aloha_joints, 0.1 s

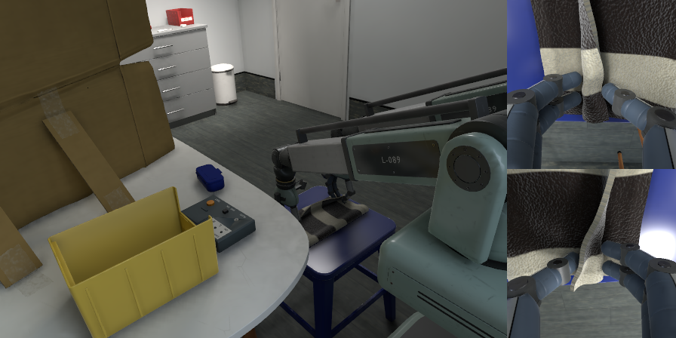R joints 3 66 217 0 -65 -1, 630 -196 479, 0 0 -100, 100 -4 0, 21, tips 0 -20 146, 12 18 147, -12 19 147. L joints -12 66 238 0 -66 10, 641 42 480, 0 0 -100, -100 3 0, 20, tips 0 19 146, 12 -18 147, -12 -18 147. Torso joints 478. Camera -89 664 1210, 72 -50 -48, -61 -79 -8
[-0.212, 1.160, 0.238, 0.004, -1.155, 0.181, 0.16, 0.000, 0.019, 0.146, 0.012, -0.018, 0.147, -0.012, -0.018, 0.147, 0.046, 1.144, 0.217, 0.002, -1.143, -0.011, 0.17, 0.000, -0.020, 0.146, 0.012, 0.018, 0.147, -0.012, 0.019, 0.147, 0.478]

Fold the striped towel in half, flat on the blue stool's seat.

[-0.212, 1.161, 0.238, 0.005, -1.156, 0.180, 0.19, 0.000, 0.024, 0.146, 0.012, -0.023, 0.147, -0.012, -0.023, 0.147, 0.046, 1.146, 0.217, 0.002, -1.144, -0.011, 0.19, 0.000, -0.024, 0.146, 0.012, 0.023, 0.146, -0.012, 0.023, 0.146, 0.478]
